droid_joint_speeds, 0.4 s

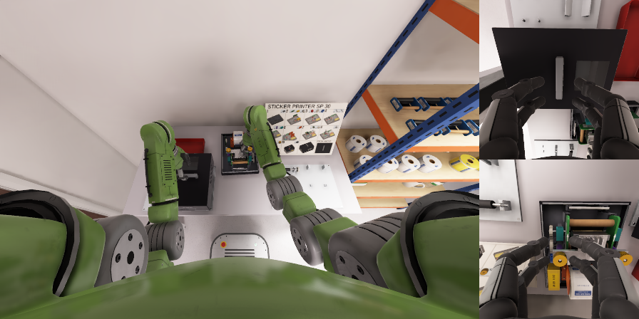R joints -16 18 24 64 131 134 51, 558 -58 118, 0 1 -100, -9 100 1, 31, tips 18 -23 146, 18 24 146, -18 24 147, -18 -24 147. L joints 10 -37 81 69 120 148 -69, 413 254 183, 0 0 -100, 100 0 0, 46, tips 18 31 147, 18 -31 146, -18 -31 147, -18 31 146. Torso joints 846. Base. Head 0 60. Camera 100 1 826, 50 0 -87, 0 -100 0

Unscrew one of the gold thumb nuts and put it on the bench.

[-0.02, 0.03, -0.04, -0.03, 0.02, -0.06, 0.05, 0.75, 0.000, 0.000, 0.000, 0.000, 0.000, 0.000, 0.000, 0.000, 0.000, 0.000, 0.000, 0.000, 0.00, 0.00, 0.00, 0.00, 0.00, 0.00, 0.00, 0.63, 0.000, 0.000, 0.000, 0.000, 0.000, 0.000, 0.000, 0.000, 0.000, 0.000, 0.000, 0.000, 0.000, 0.000, 0.000, 0.000, 0.00, 0.00]
